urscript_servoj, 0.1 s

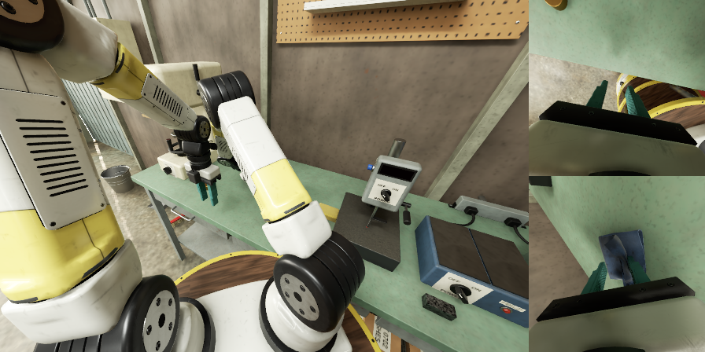R joints -28 52 -24 98 -49 50 41, 647 -221 35, 11 -70 -71, -11 70 -71, 46. L joints -8 16 12 123 -17 46 -14, 464 50 133, 0 0 -100, -72 -70 0, 40. Camera -51 -21 569, 79 -20 -57, -25 -97 0
servoj([-0.4948, 0.9062, -0.4132, 1.7017, -0.8593, 0.8749, 0.7169]) # right
rq_move(148) # right
servoj([-0.1465, 0.2798, 0.2016, 2.1453, -0.2904, 0.7976, -0.2439]) # left
rq_move(161) # left

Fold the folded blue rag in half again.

servoj([-0.4829, 0.8901, -0.3999, 1.7053, -0.8466, 0.8671, 0.7005]) # right
rq_move(144) # right
